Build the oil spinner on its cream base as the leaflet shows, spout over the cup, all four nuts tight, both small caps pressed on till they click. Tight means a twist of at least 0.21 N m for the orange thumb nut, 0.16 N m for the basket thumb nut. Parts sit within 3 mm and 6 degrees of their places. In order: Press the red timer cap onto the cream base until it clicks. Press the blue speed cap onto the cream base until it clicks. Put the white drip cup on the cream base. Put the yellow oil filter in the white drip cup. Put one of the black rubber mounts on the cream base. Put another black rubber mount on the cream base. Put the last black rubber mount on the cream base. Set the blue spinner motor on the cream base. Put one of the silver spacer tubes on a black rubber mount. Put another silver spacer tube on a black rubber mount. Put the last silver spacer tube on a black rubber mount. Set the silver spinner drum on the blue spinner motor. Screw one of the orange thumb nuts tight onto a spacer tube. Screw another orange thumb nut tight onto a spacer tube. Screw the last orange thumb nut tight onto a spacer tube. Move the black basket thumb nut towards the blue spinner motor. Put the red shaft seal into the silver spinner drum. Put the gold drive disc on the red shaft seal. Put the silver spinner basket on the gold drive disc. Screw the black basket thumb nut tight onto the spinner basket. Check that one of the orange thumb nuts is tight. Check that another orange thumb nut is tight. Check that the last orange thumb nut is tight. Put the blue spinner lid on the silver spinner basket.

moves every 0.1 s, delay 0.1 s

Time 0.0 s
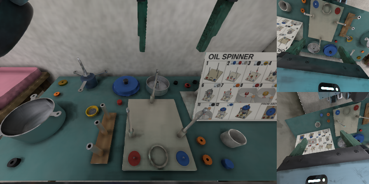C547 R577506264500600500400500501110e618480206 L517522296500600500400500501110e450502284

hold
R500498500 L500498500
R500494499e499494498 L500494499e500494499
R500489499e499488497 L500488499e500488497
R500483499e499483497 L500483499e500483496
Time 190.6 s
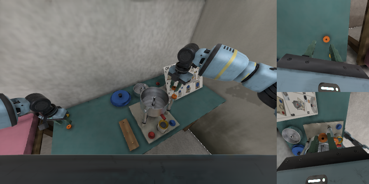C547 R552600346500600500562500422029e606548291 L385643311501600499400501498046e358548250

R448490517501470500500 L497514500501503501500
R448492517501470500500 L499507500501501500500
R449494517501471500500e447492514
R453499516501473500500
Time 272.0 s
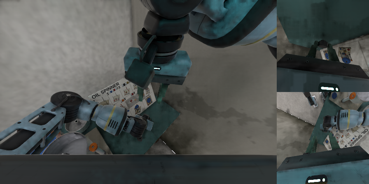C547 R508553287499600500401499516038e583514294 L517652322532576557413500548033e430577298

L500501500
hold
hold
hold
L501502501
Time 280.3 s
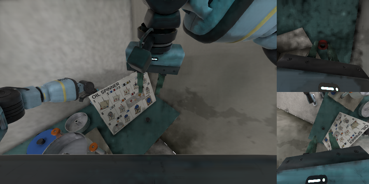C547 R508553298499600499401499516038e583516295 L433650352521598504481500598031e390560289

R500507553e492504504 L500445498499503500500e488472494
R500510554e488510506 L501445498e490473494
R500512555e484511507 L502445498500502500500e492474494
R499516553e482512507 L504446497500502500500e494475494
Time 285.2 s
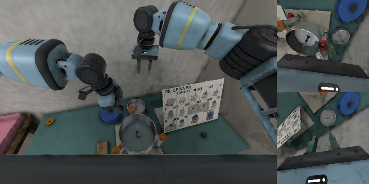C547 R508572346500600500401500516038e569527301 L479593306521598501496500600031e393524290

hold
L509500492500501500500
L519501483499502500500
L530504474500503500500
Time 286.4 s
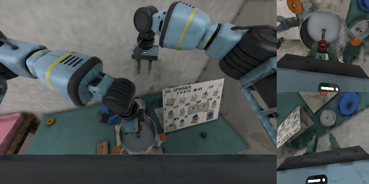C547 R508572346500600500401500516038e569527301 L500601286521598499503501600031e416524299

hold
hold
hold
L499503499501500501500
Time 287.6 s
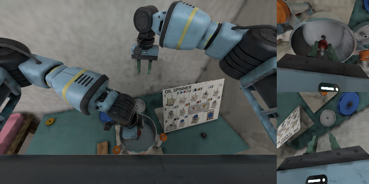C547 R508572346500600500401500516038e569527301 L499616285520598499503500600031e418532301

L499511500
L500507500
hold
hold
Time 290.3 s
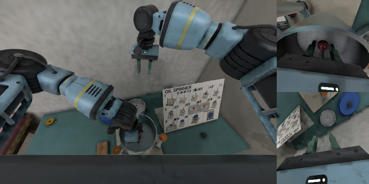C547 R508572346500600500401500516038e570527301 L499626286519598499503500600045e421540303

L499478499
L499475500e496480496
L500473500
L501472500
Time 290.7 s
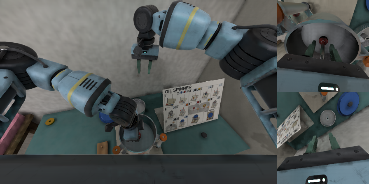C547 R508572346500600500401500516038e570527301 L499618286519598499503500600045e419534302

L501473500
L497474501
L482480504500496500500
L464487508500492501500e463489485
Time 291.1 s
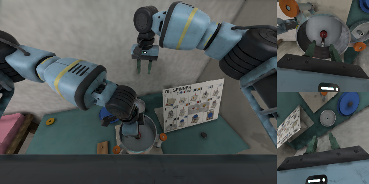C547 R508572346500600500401500516038e569527301 L499606286519598499503500600045e416527300

L453495511500490502500e455494481
L450499511500489502524e452500477
L450501512500488502500e451502473
L450502512500488502500e453504470
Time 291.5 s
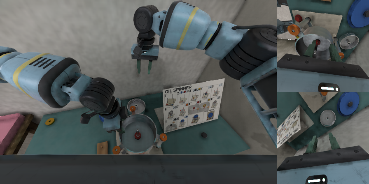C547 R508572346500600500401500516038e570527301 L480602290517599502489500599049e397524292

L448504512499489502500e456507467
L447504513499489502500e458509464
L447503513500489502500e463509462
L447505511499489502500
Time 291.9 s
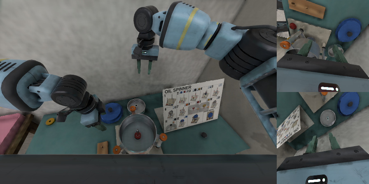C547 R508572346500600500401500516038e570527301 L458603296514599504471500596069e377527277

L447506511499488502500
L447507511499488502500
L448507512500489503500
L449508511500489503500
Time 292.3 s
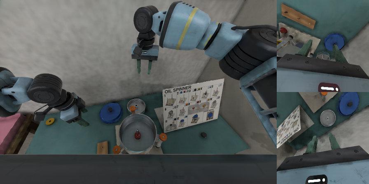C547 R508572346500600500401500516038e570527301 L434606302511599505455501589069e363534260

L450509511499489502500
L449510511499488501500
L449511511499488502500
L449512511499489502500
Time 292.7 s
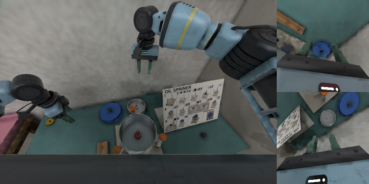C547 R508572346500600500401500516038e569527301 L411610307508600505440501580069e357540247

L450513511499489502500
L450514510499488502500
L451514510499488502500
L453513511499489501500
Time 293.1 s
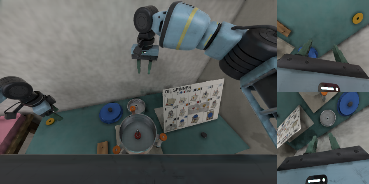C547 R508572346500600500401500516038e569527301 L389616312505600504427501568069e355544240

L452516512499489501500
L452519512499489502500
L453522511499489502500
L456525511499489501500
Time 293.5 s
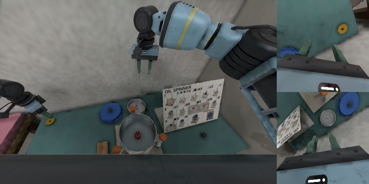C547 R508572346500600500401500516038e569527301 L368623317503600503416501555069e355545242

L459531510499488501500
L464537509499488501500
L473539506499490501500
L482538504499491501500
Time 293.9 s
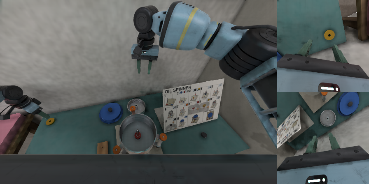C547 R508572346500600500401500516038e569527301 L349637321502600501408501539069e358548251

L491531503499493501500e510512519
L497522501500496501500e506509513
L499512500e503504505
L500505499
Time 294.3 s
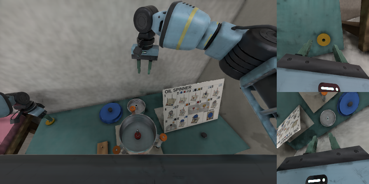C547 R508572346500600500401500516038e569527301 L344650322500600499404501530069e362554259

L500501500
hold
hold
hold
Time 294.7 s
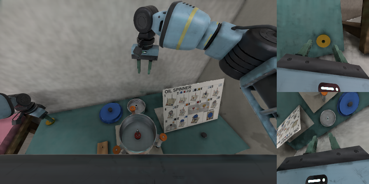C547 R508572346500600500401500516038e569527301 L344651322500600500404500529069e363554260

L499505499
L498511498500499500500
L499515499
L500515500
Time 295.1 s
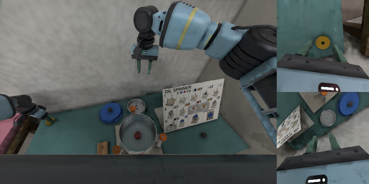C547 R508572346500600500401500516038e569527301 L344655322500600500404500529069e363556260

L499512499
L499508499
hold
L500501500
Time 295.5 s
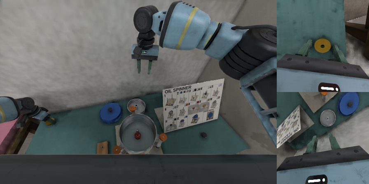C547 R508572346500600500401500516038e569527301 L343659321500600500404500529069e365559262

hold
L500500500500500500460
L500500500500500500460
L500500500500500500460
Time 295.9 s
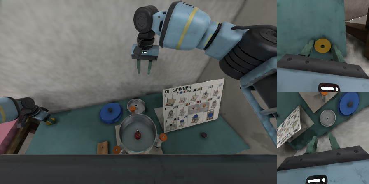C547 R508572346500600500401500516038e569527301 L343659321500600500404500529053e365559262

L500500500500500500490
L500500500500500500490
L500500500500500500490
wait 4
L500492500
L502481500
L507466499
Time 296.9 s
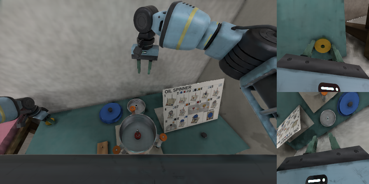C547 R508572346500600500401500516038e570527301 L343658321500600500404500529052e364558262

L514453497
L522450495
L529455493
L536460492
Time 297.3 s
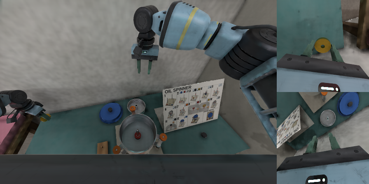C547 R508572346500600500401500516038e569527301 L349640320500600500404500529052e359549252

L540463492
L544468491
L546473490
L548477490
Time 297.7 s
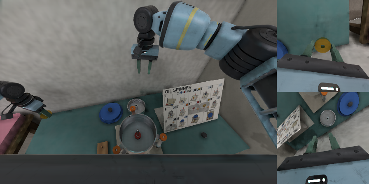C547 R508572346500600500401500516038e570527301 L366624316500600500404500529052e355546243

L550479490
L551481489
L551483489
L551484489e504491515
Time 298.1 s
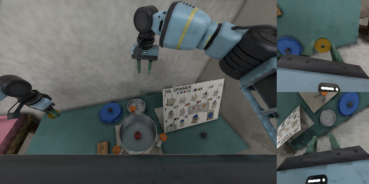C547 R508572346500600500401500516038e569527301 L387615311500600500404500528052e355545242

L551485489
L551486489
L552488489
L552489489
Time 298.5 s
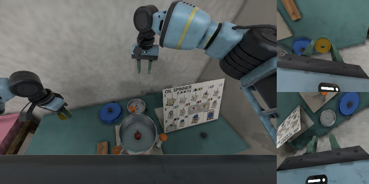C547 R508572345500600500401500516038e570527300 L409608306500600500404500528052e358541249

L552489489500501500500
L553490488e522487538
L554492487e527485540
L554493488e531487541
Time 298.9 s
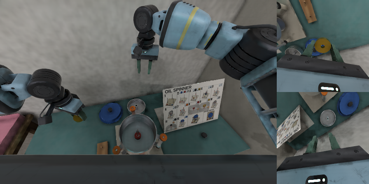C547 R508572345500600500401500516038e570527301 L432603300499600500404499529052e365536264

L553493489e537488541
L553494489e541490540
L554493489e544489537
L553495488e548492534
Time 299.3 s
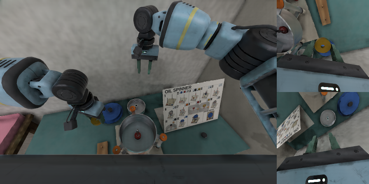C547 R508572346500600500401500516038e569527301 L456601295499600500404499529052e382531283

L552497488e551494531
L552499489e553495527
L552499490e554497522
L549499490e551499517
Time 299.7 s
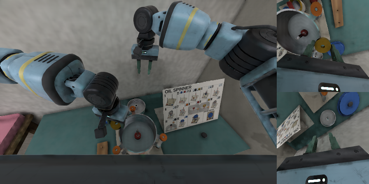C547 R508572345500600499401500516038e569527301 L479599289499600500404499529052e405528296

L542502490e545501512
L529506493e530504508
L516507497e518504504
L506507499e507504502
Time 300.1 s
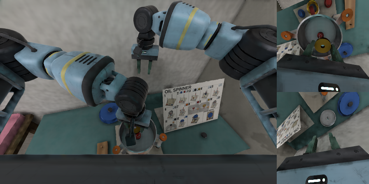C547 R508572346500600500401500516038e569527301 L497600286499600500404499529052e424528302

Le502501500
L500500500
hold
hold
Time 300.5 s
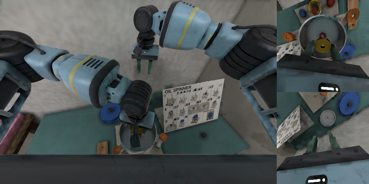C547 R508572346500600500401500516038e570527301 L499603285500600500404500529052e426529303

hold
L500500500
L501502500
L501504500500500499500
L501505500
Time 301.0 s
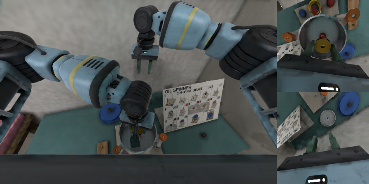C547 R508572346500600500401500516038e570527301 L499603285500600500404500529052e426530303

L500505500
L500505500
L500505499
L500505499
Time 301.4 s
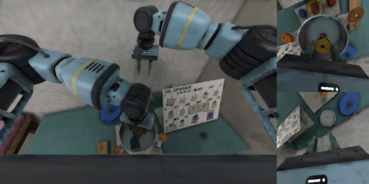C547 R508572346500600500401500516038e569527301 L499606285501600500404501529052e426531303

L500504499
L501504499
L501505499
L500505500
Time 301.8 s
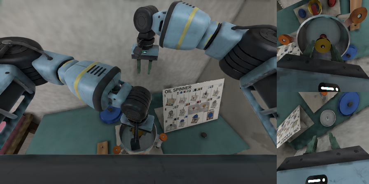C547 R508572346500600500401500516038e570527301 L499608285501600500404501529052e427533303

L500506500
L500499500
hold
hold
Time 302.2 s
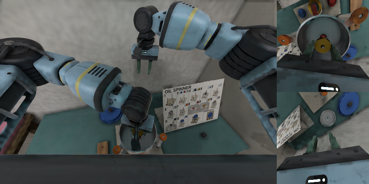C547 R508572346500600500401500516038e570527301 L499608285500600500404500529052e427533303

hold
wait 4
L500499500
L500499501
L499499501
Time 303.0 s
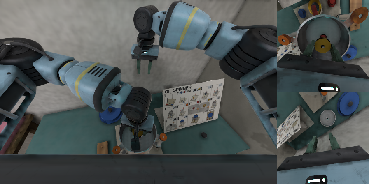C547 R508572346500600500401500516038e569527301 L499608285501600500404501529052e427533303

L499500501
L499502500
L500504500
L500505500
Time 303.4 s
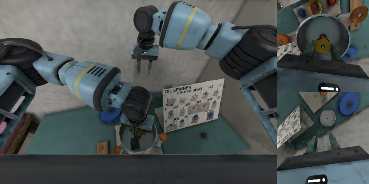C547 R508572346500600500401500516038e569527301 L499608285501600500404501529052e427533303

L500505500
L500504500
L500503500
hold
